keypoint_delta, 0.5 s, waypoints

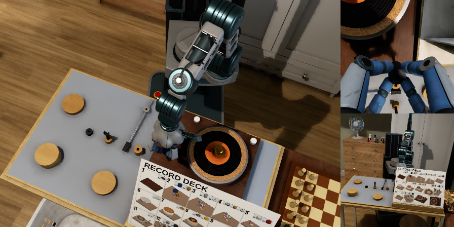R 3 1138 441, -4 99 -11, -92 -8 -38, 25, tips 0 -23 157, 21 0 157, 0 21 157, -23 0 157. Base. Camera 2053, 1 89 45, 100 -1 0

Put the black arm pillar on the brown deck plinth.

R498515500487498493515500505t500504498i489501495m501489495r510501496 B500500500
